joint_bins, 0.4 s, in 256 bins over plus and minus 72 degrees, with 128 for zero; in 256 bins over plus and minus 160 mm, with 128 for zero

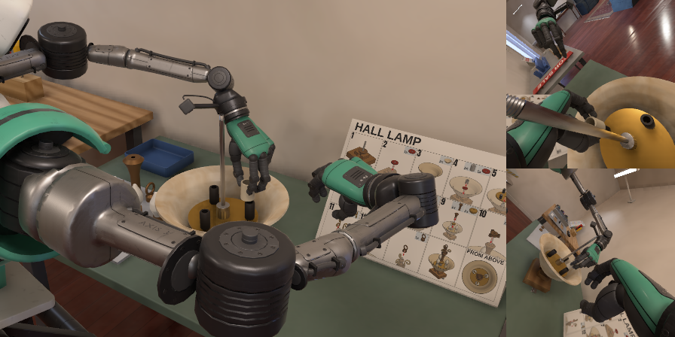R joints 83 83 -82 85 160 -70 -109, 491 -340 993, 34 47 -81, 0 87 50, 28, tips 15 25 124, 24 68 125, 6 69 125, -10 40 66, -21 39 60. L joints 102 10 -104 67 128 -54 -51, 521 -112 926, 0 0 -100, 9 100 0, 23, tips 15 -27 124, 23 -64 125, 6 -66 125, -10 -43 56, -22 -42 51. Torso joints 238. Base. Camera -200 -813 1504, 64 61 -47, 69 -72 1

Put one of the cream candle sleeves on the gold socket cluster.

128 128 128 128 128 128 128 76 128 128 128 128 128 128 128 128 128 128 128 128 128 128 128 127 128 128 128 128 129 127 21 128 128 128 128 128 128 128 128 128 128 128 128 128 128 128 128 128 128 128
